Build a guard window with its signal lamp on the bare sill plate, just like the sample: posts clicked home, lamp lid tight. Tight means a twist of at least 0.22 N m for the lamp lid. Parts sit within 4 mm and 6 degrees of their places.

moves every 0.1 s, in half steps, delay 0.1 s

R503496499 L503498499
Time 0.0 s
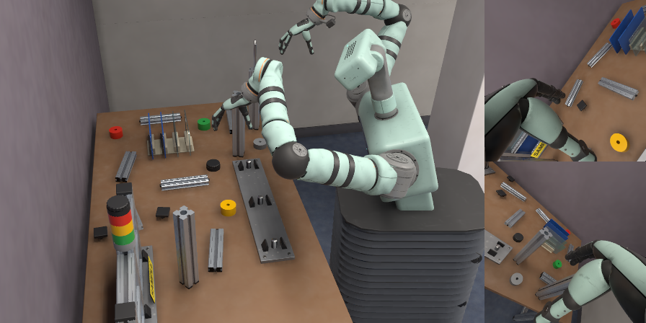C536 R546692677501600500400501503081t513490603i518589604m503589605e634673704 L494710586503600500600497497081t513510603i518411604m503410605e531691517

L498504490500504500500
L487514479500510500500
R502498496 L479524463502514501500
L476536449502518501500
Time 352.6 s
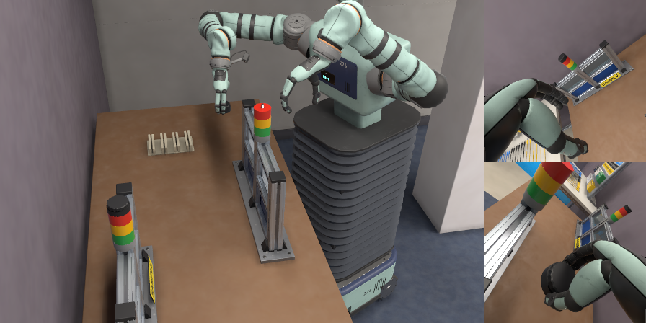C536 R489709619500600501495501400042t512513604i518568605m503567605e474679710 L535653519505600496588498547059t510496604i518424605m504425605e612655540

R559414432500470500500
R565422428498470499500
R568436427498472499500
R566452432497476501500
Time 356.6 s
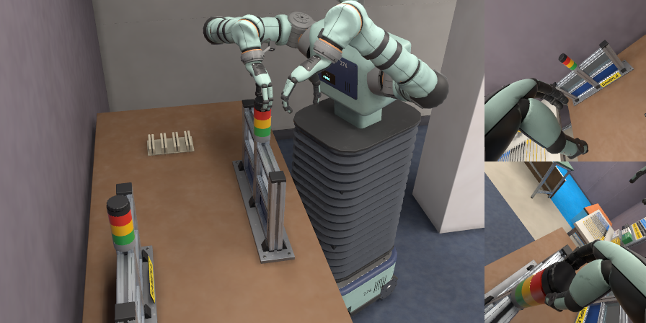C536 R516692589498600499535500406042t512513604i518568605m503568605e480672675 L535653519505600496588498547059t510496604i518424605m504425605e612655540

hold
R500498504
hold
R500498504500504500500t502520496i499486498
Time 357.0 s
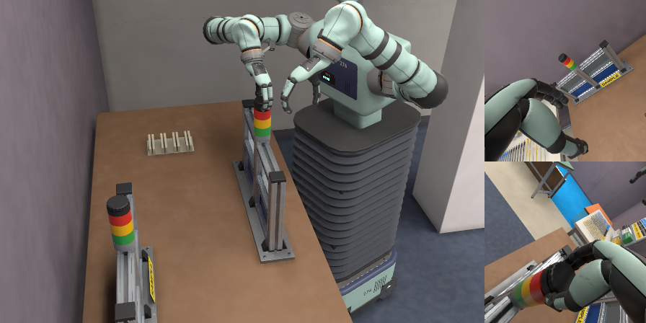C536 R516692589498600499536500407042t513513604i518568605m503567605e480672675 L535653519505600496588498547059t510496604i518424605m504425605e612655540

R500498504500526500500t502522495i499485497m501492498
R500498504501552498500
R501498503501574498500
R500498504501590498500i499485498
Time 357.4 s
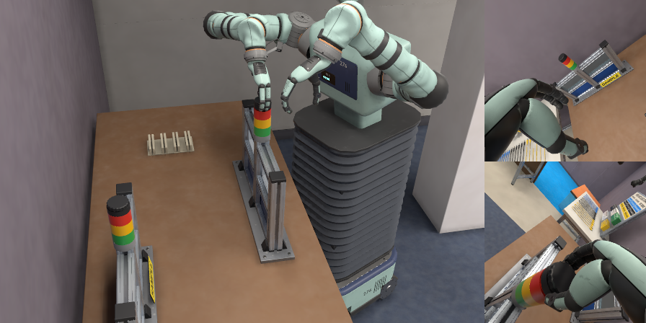C536 R515692589499600501500501400042t512513604i518567605m503567605e482665676 L535653519505600496588498547059t510496604i518424605m504425605e612655540

R500498504500598500500
R501498503500600500500
R501498503500600500500
R501498503499600502500
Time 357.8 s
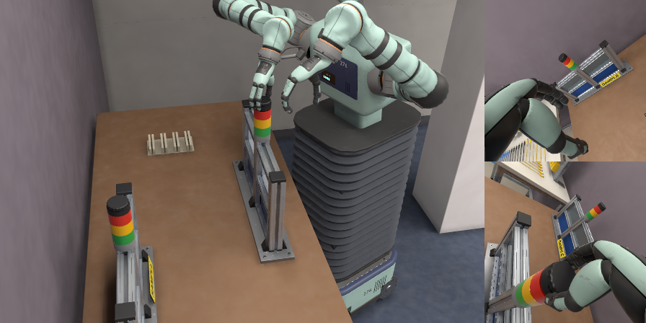C536 R515692589501600501431501427042t513513604i518568605m503567605e493645671 L535653519505600496588498547059t510496604i518424605m504425605e612655540

R501498503499600502500
R501498503499598502500
R501498503501584503500e583470448
R500498504500562500500
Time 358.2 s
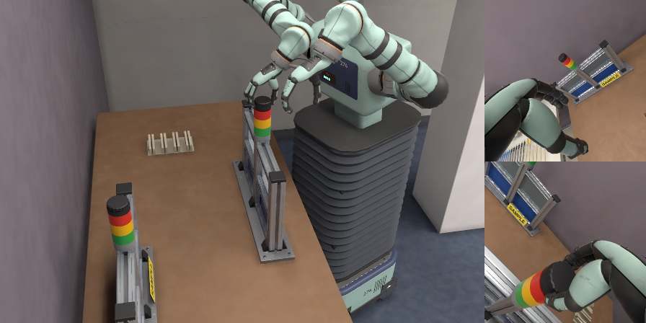C536 R515692588500600500400500490042t512513604i518567605m503567605e513633660 L536653518505600496588498547059t510496604i518424605m504425605e612654540

R500498504500534500500
hold
hold
hold
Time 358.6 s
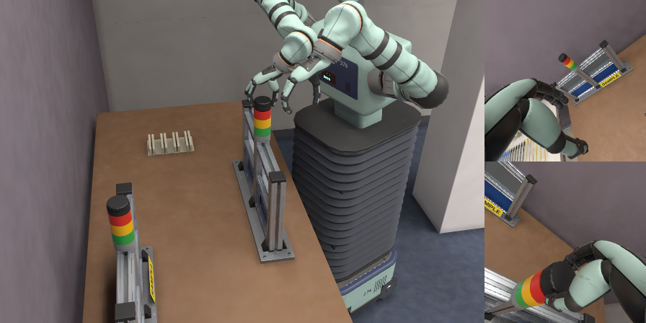C536 R515692588500600501400500505042t512513604i518567605m503567605e517632658 L535653519505600496588498547059t510496604i518424605m504425605e612654540

R499498502t502517497i499489498m500495499
Rt500506500i500496500m500498500
R497498501500498500500t500499500i500501500m500501500
R497498501500492500500t500499500i500502500m500502500
R499498502500472500500t500499500i500502500m500503500
R499498502500450500500t500499500i500503500m500503500
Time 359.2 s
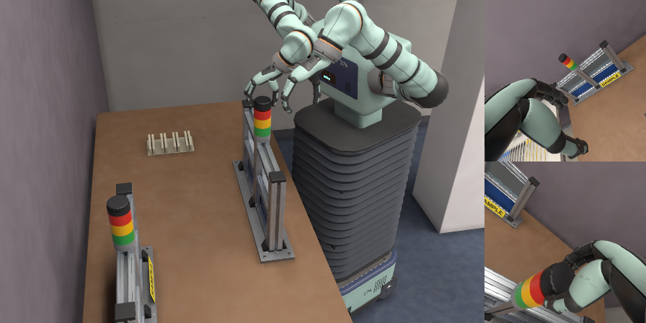C536 R515692588500600501400500495047t513510604i518569605m503569605e514633659 L535653518505600496588498547059t510496604i518424605m504425605e612654540

R500498504498426499500t500494500i500506500m500505500
R502498505498410499500t500493500m500505500
R502496505498404499500i499503500
R502496505500402500500t500498500e412586543
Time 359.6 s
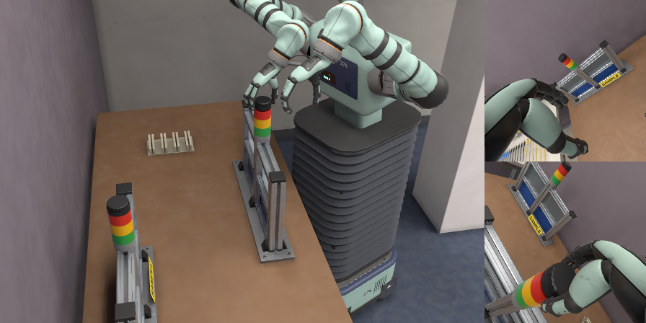C536 R516692588500600501422500437058t513504605i518574605m503574605e496642669 L535653519505600496588498547059t510496604i518424605m504425605e612654540

R503498503500400500500
R501498503499402497500t500501500
R499496502499402497500t500501500
R498498504498402499500
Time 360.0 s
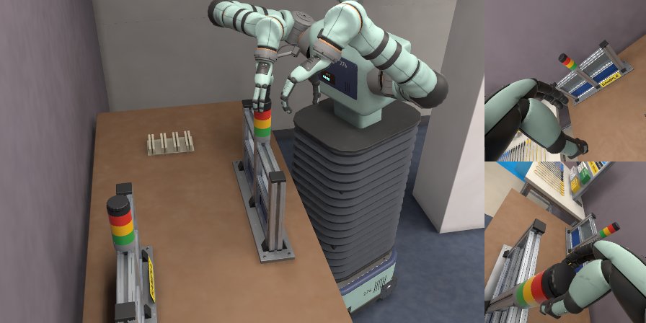C536 R516692588499600501487501401058t513504605i517574605m503574605e483662675 L535653519505600496588498547059t510496604i518424605m504425605e612655540

R500498504498402499500
R500498504501402498500
R501498503501404498500
R501498503498406499500
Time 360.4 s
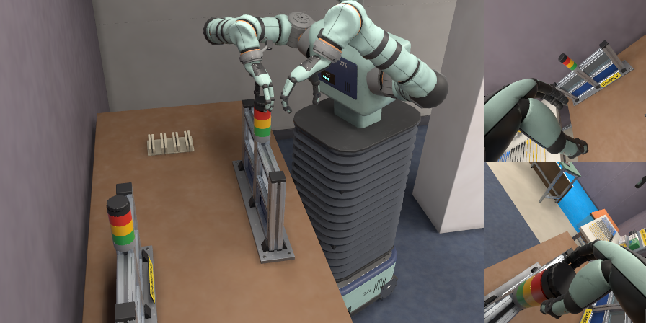C536 R516692589500600501558501418058t513504605i517574605m503574605e482675671 L535653519505600496588498547059t510496604i518424605m504425605e612655540

R503498503498418499500
R503498503500438500500
R501498503500466500500
R500498504
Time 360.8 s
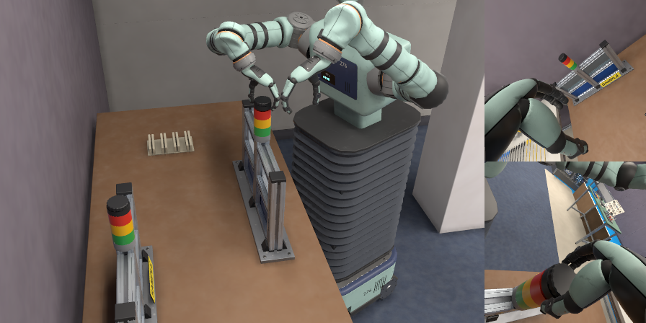C536 R516692589500600499589499454058t513504605i517574605m503574605e486677664 L535653518505600496588498547059t510496604i518424605m504425605e612654540

hold
hold
R501496503501502503500t500503500i500497500m500497500
Rt500508500i500492500m500492500
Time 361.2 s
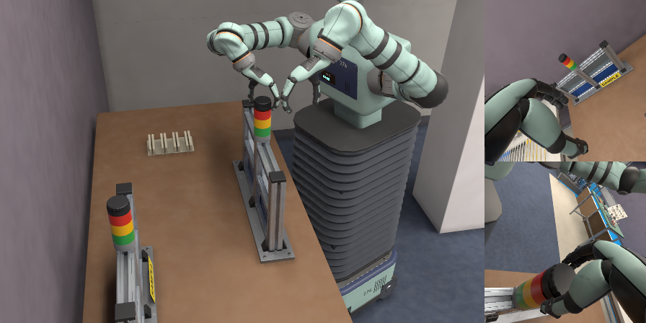C536 R516692589500600500589500454057t513504605i517574605m503574605e486677664 L535653519505600496588498547059t510496604i518424605m504425605e612654540

R501494503501502503500t500512500i500488500m500488500
R501492503501506503500t500511500i500489500m500488500
R501494503500528500500t500502500i500499500m501500500
R501496503498552499500t501511499i500494499m500500499e482506527
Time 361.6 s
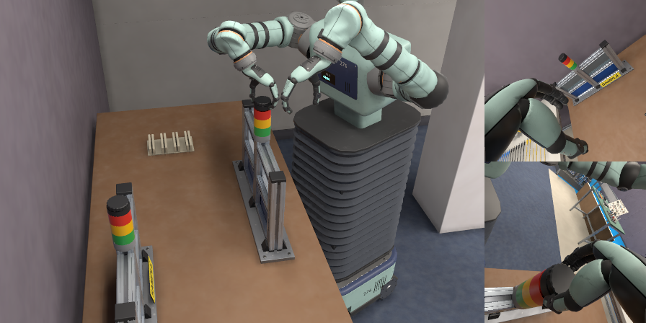C536 R516691589499600501584502445044t513509605i518566606m503565606e485676665 L535653518505600496588498547059t510496604i518424605m504425605e612654540

R498496504500574500500t501520496i500490498m500498498
R498496504500590500500t502522496i499488498m500495499
R501496503499596502500t502523495i499484497m500491498
R502496501500596500500i499483497
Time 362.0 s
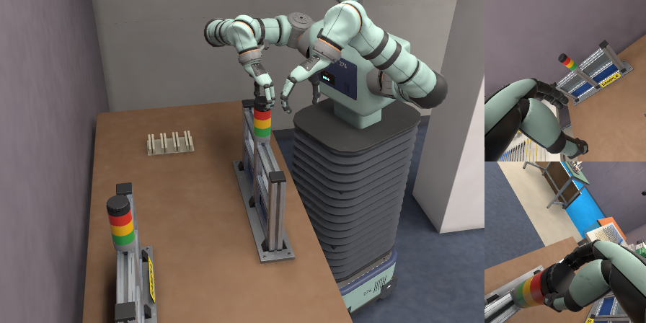C536 R516692589499600502534502406042t513512604i518567605m503567605e481670674 L535653519505600496588498547059t510496604i518424605m504425605e612655540

R500496500498596499500e512436512
R499496502498596499500
R499496502500598500500
R499494502500598500500
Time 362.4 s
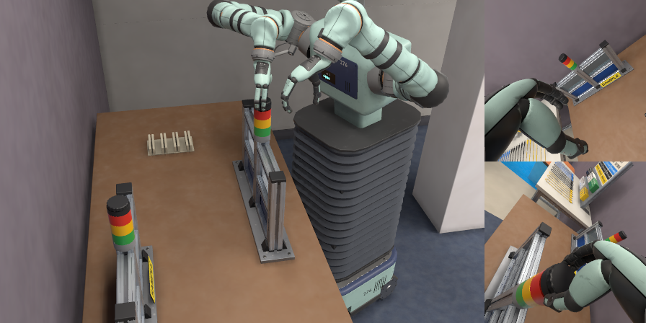C536 R516692588500600502461502408042t513512605i519566605m503566605e487653674 L535653519505600496588498547059t510496604i518424605m504425605e612654540

R498494504500598500500
R498496504499594502500
R498494504499570502500
R500494504499546502500
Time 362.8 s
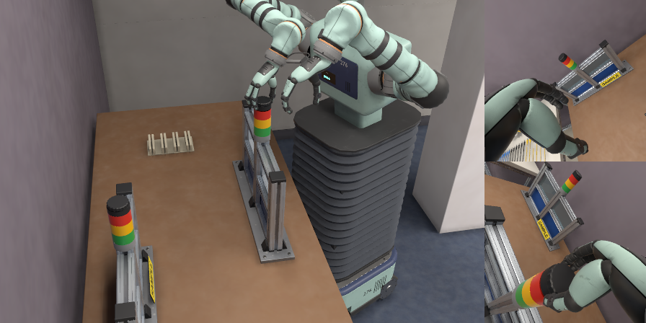C536 R515692588501600501413502451042t513511605i519566605m503565605e501638666 L536653518505600496588498547059t510496604i518424605m504425605e612654540

R500494504500534500500
R498494504500532500500
R500494504500532500500
R500494504499534502500
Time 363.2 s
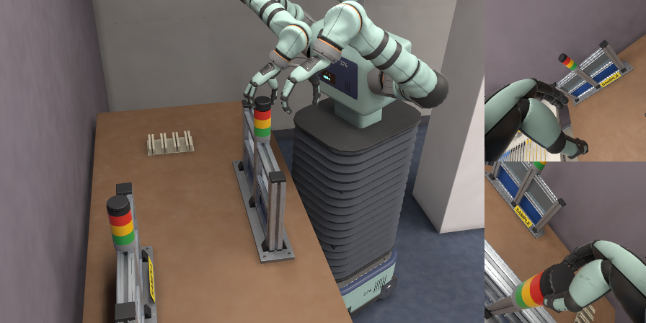C536 R515691588502600501403502475042t513511605i519565605m503565605e509634663 L535653518505600496588498547059t510496604i518424605m504425605e612654540

R500496504499542502500
R499496506500548500500e544496469
R500494504500532500500
R500494504500512500500
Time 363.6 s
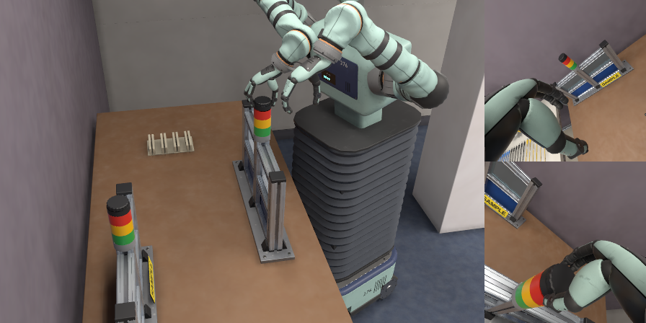C536 R515691588502600501400501505042t513511605i519565605m503565605e517632658 L535654518505600496588498547059t510496604i518424605m504425605e612655540

hold
hold
R500496504499498502500t501518497i498489498m501495499
R500496504500496500500t500506500i499496500m500498500
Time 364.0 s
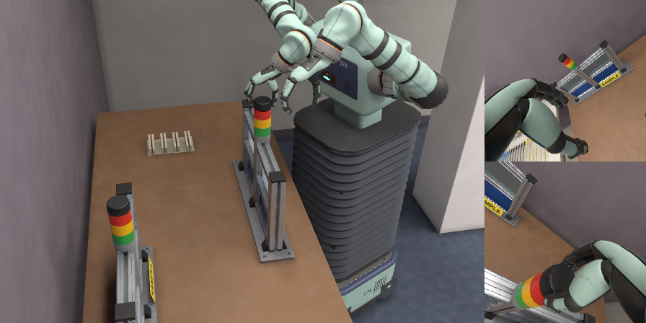C536 R515692588501600500400501506042t513511605i519565605m503565605e518632658 L535653518505600496588498547059t510496604i518424605m504425605e612654540

Rt500499500i500501500m500501500
R500496504500494500500t500499500i501501500m500501500
R503498503500472500500t500499500i501502500m500502500
R503498503500448500500t499498500i500502500m500503500
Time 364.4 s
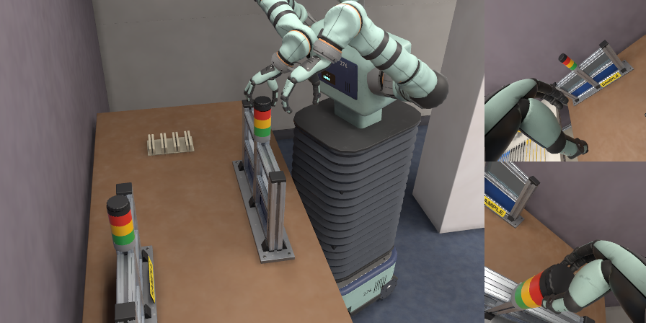C536 R515691588501600501400501495046t514509605i519567606m503567605e515632659 L535653518505600496588498547059t510496604i518424605m504425605e612654540

R500498504500428500500t499495500i500506500m500506500
R500498504498410499500t499494500i499506500m500508500
R501498503499404497500t499496500m500505500e403574544
R499496502501404498500t500499500
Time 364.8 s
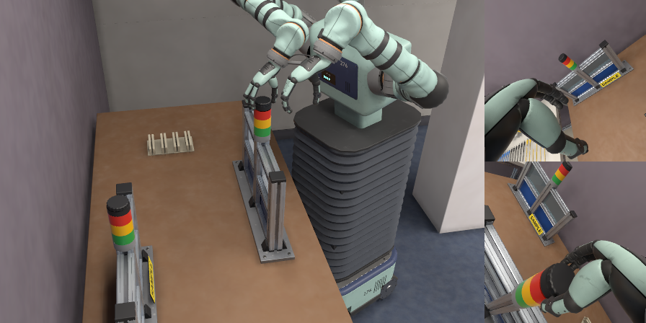C536 R516691588501600502423502436058t513504605i518573606m503574605e497642669 L535653519505600496588498547059t510496604i518424605m504425605e612655540

R501498503500402500500
R503498503498402499500
R501498503499402497500
R500498504501402498500
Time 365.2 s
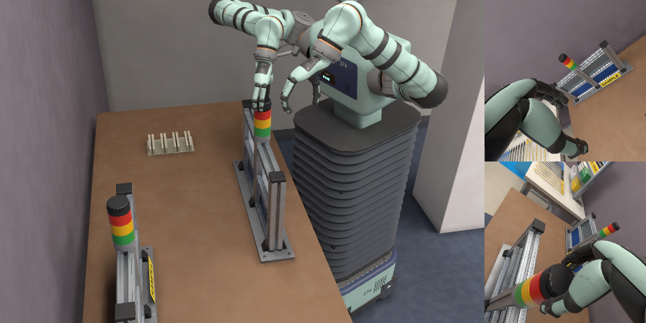C536 R516691588499600502487502401058t513504605i518574606m503574605e483660675 L535653519505600496588498547059t510496604i518424605m504425605e612655540

R500498504499402497500
R501498503499404497500
R503500503501404498500
R503498503500404500500
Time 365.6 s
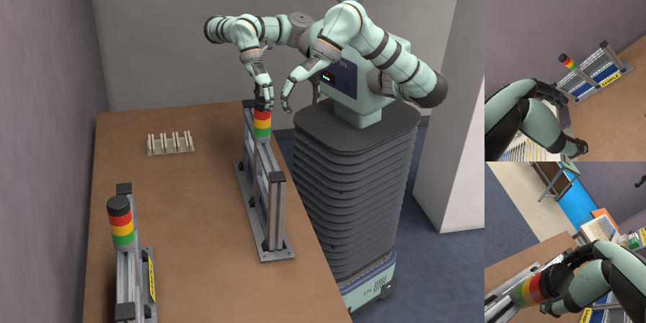C536 R516691589499600501558502418058t513504605i518574606m503574605e482674671 L535653519505600496588498547059t510496604i518424605m504425605e612655540

R503498503500418500500
R503498503500438500500
R501496503500466500500
R500496504500490500500
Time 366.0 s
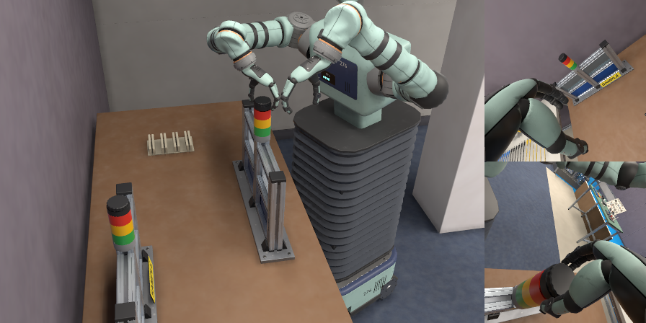C536 R516691589499600500589501454058t513504605i518574606m503574605e486676663 L535653518505600496588498547059t510496604i518424605m504425605e612655540

hold
hold
R501498503t500502500i500498500m500497500
R501498503500502500500t500507500i500493500m500492500
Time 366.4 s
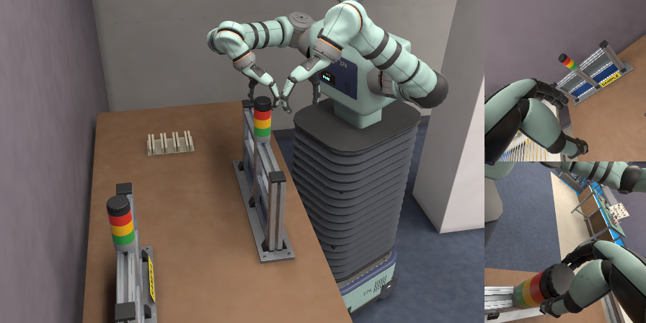C536 R516691589499600500589501454057t513504605i518574606m503574605e486676663 L535653519505600496588498547059t510496604i518424605m504425605e612655540

R501498503500504500500t500511500i500489500m500488500
R501498503500508500500t500511500i500489500m500489500
R503498503500526500500t500498500i500495500m500495500
R503498503500550500500t500507499m501499499
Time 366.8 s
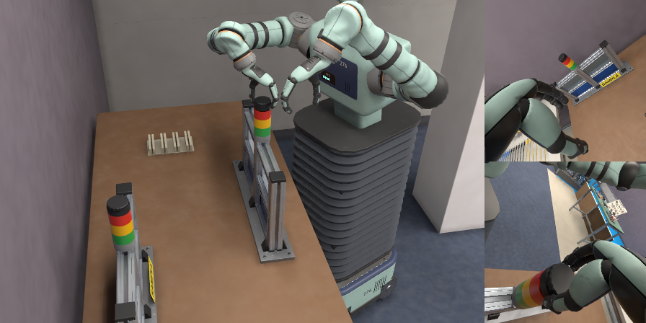C536 R516692589499600501584501445044t513508605i518566606m503565606e485676665 L535653518505600496588498547059t510496604i518424605m504425605e612655540

R500498504500574500500t501517498i499493499m501497499e478496541
R498498504498590499500t502525495i499488497m501495498
R499496502498596499500t503523496m500493498
R499496502500598500500t503524495i499485497m500490498
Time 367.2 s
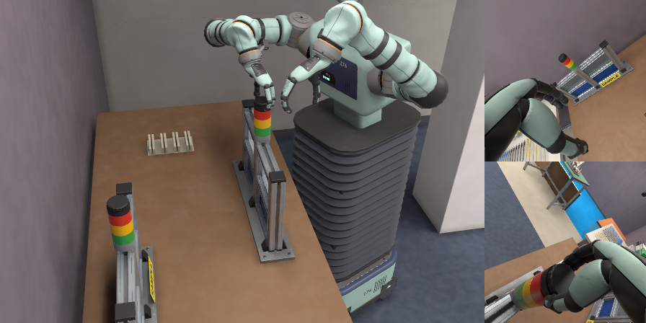C536 R516692589499600501543501410042t512511604i518566605m504566605e481673672 L535653519505600496588498547059t510496604i518424605m504425605e612655540

R500496500500598500500t502523496
R500496500498598499500i499484497
R499496502498598499500i499485497e540426478
R501496503500598500500
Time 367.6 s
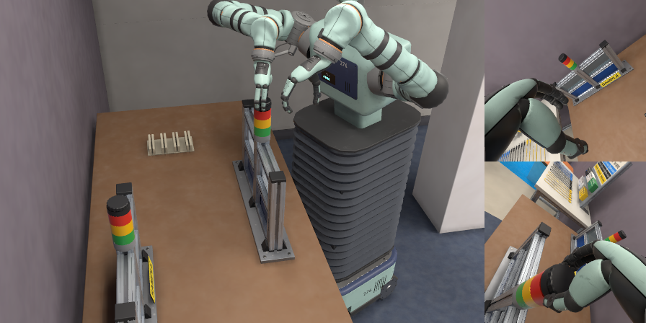C536 R516692588501600501461501408042t513511605i518565605m503565605e487653674 L535653519505600496588498547059t510496604i518424605m504425605e612655540

R501496503499598502500
R500496504499598502500
R500498504500598500500
R498498504502596501500
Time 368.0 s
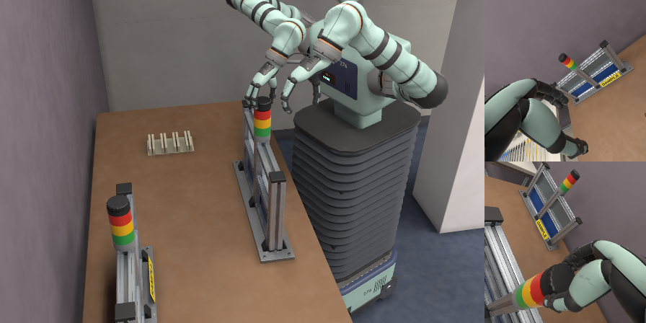C536 R515692588501600500409501459042t513511605i518565605m503565605e504637665 L535653518505600496588498547059t510496604i518424605m504425605e612655540

R500496504502582501500
R500496504499562502500
R500496504499534502500
Rt502521496i499488498m500493498
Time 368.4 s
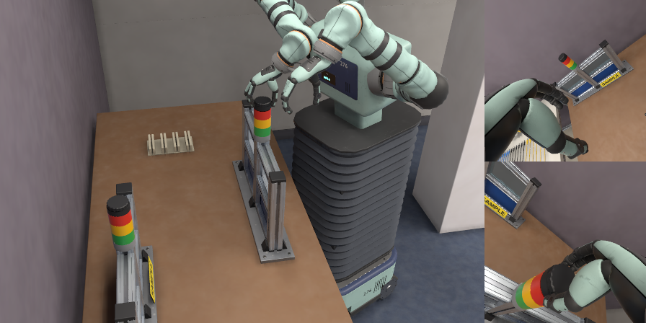C536 R515692588501600500400501505042t513511605i518565605m503565605e518632658 L535653518505600496588498547059t510496604i518424605m504425605e612655540

Rt502517497i499490498m500494498
R500496504500500500500
hold
Rt501513498i499493499m500496499
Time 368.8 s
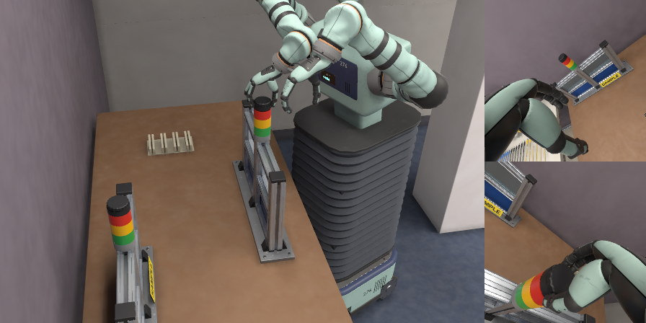C536 R515692588501600501400501506042t514510604i518565605m503565605e518632658 L535653519505600496588498547059t510496604i518424605m504425605e612655540

Rt500505500i500498500m500499500
R501496503500498500500t500499500i500501500m500501500
R501498503500496500500t500499500i500501500m500501500
R500498504500492500500t500498500i500502500m500502500
R500498504500474500500t500498500i500502500m500503500
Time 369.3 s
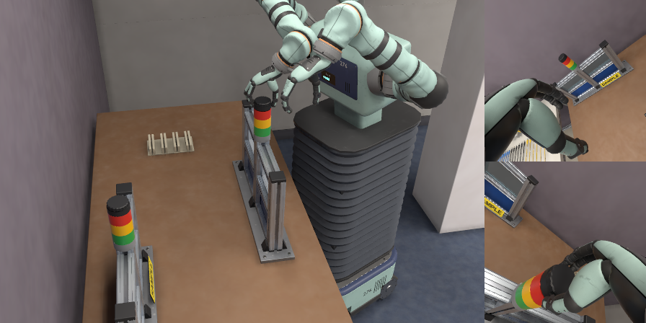C536 R515692588501600501400501502046t514508605i518567605m503566605e517632658 L535653519505600496588498547059t510496604i518424605m504425605e612655540

R501498503498450499500t500495500i500507500m500507500
R503496503498426499500t499495500i500507500m500507500e419534537
R500496504500410500500t499497500m501505500
R500498504500404500500t499500500
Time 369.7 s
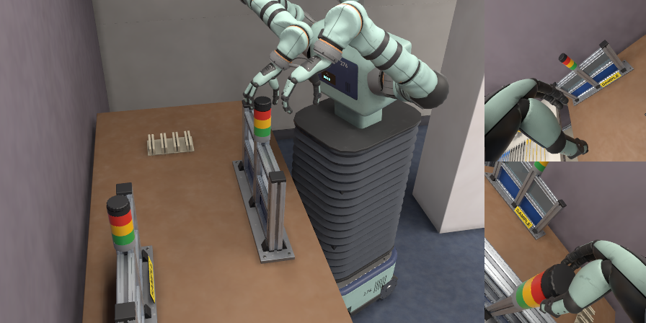C536 R515692588500600501412501452058t513503605i518574605m503573605e502638666 L535653519505600496588498547059t510496604i518424605m504425605e612654540

R503498503499404497500
R503498503499404497500
R501498503500402500500
R501498503500402500500
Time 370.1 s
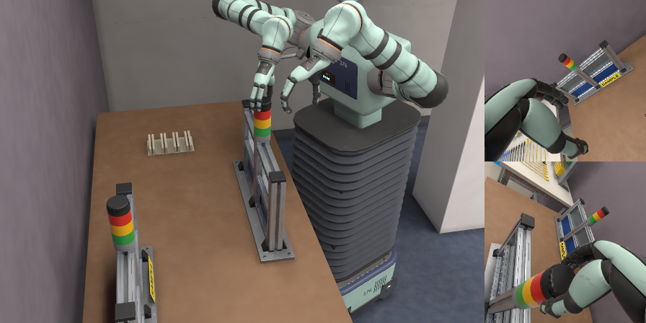C536 R516692588499600502469501405057t513504605i518574605m504574605e486655674 L535653519505600496588498547059t510496604i518424605m504425605e612654540

R500498504499402497500
R500498504499402497500
R500498504501402498500e494574473
R501498503501402498500
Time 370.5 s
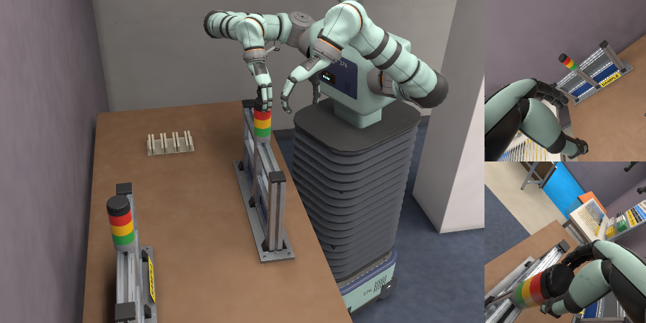C536 R516691589499600501542501409057t513504605i518574605m504574605e481671673 L535653519505600496588498547059t510496604i518424605m504425605e612655540

R502500501501406498500
R504498502500418500500
R503498503500438500500
R502496505500466500500
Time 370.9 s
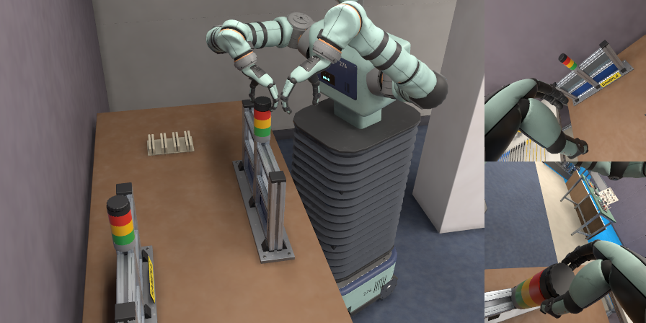C536 R516692589499600500587501450057t513504605i518574605m504574605e485677664 L535653518505600496588498547059t510496604i518424605m504425605e612655540

hold
hold
R500498504500500500500
hold
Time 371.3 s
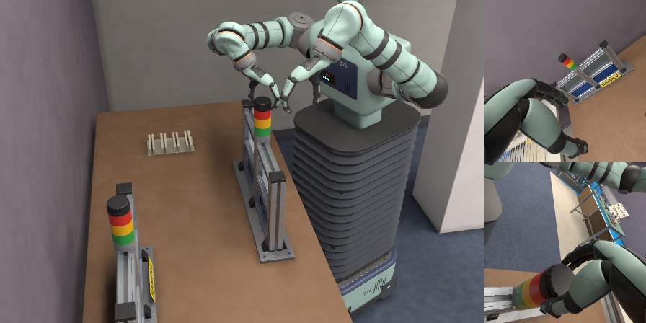C536 R516692589499600500589501454057t513504605i518574605m504574605e486676663 L535653519505600496588498547059t510496604i518424605m504425605e612655540

Rt500503500i500497500m500497500
R501496503500502500500t500508500i500492500m500492500
Rt500512500i500488500m500488500
R498498504500502500500t500511500i500489500m500489500
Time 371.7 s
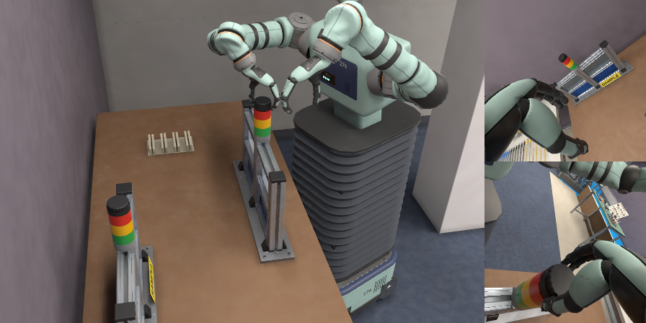C536 R516692589499600500589501454046t513509605i518568605m504567605e486676663 L535653518505600496588498547059t510496604i518424605m504425605e612655540

R498498504500508500500t500501500i500501500m500501500
R500498504500528500500t501509499i499497499m500500499
R500498504500550500500t501518497i499491498m500497498
R498498504500572500500t502521496i499488498m500495498
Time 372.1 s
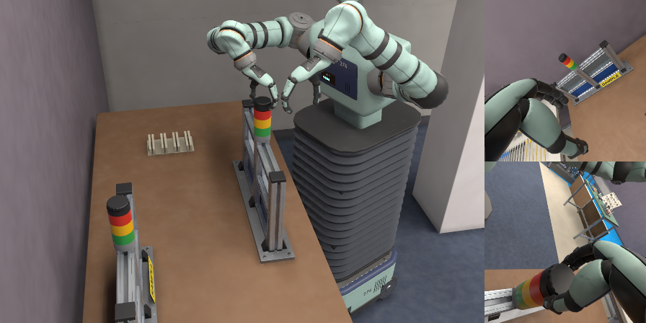C536 R516692589499600501577501436043t512511605i518566605m504567605e484676667 L535653518505600496588498547059t510496604i518424605m504425605e612655540

R501496503498590499500t503523495i499485497m500492498
R501496503498596499500i499484497m500490498
R502496501498596499500
R500496500500598500500m500491499
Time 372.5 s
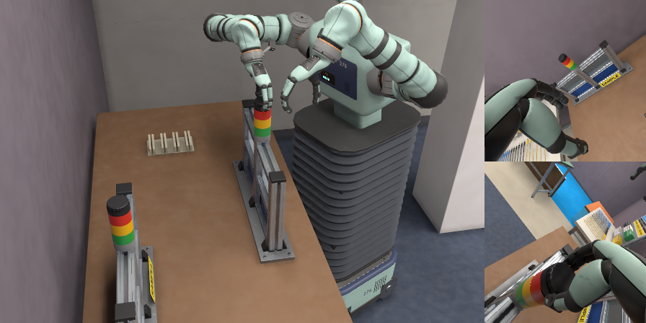C536 R516692588500600501516501401042t512512604i518566605m503565605e481666676 L535653519505600496588498547059t510496604i518424605m504425605e612655540

R499496502500598500500e526428496
R501496503499598502500
R501496503499598502500
R499496502500598500500
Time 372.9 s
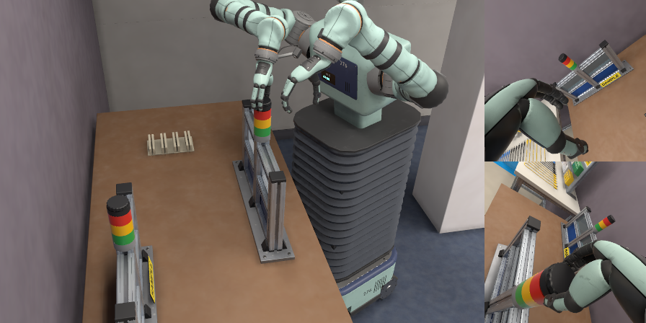C536 R515692588500600501444501417041t513511604i518566605m503565605e490648673 L535653519505600496588498547059t510496604i518424605m504425605e612655540

R499496502500598500500
R499496502499598502500
R499496502501596503500
R499496502502582501500
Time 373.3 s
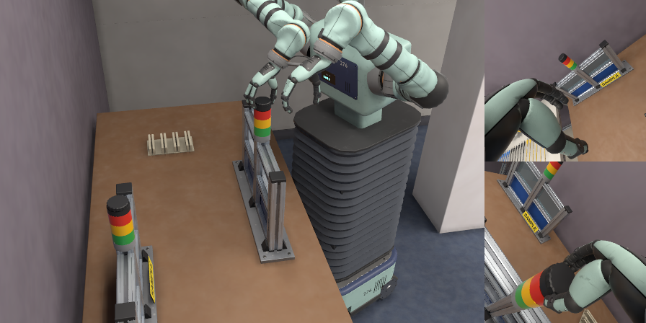C536 R515692588501600500403501476042t513511604i518565605m503564605e509634662 L535653519505600496588498547059t510496604i518424605m504425605e612655540

R499496502500562500500
R498496504500534500500
R500496504500512500500
hold
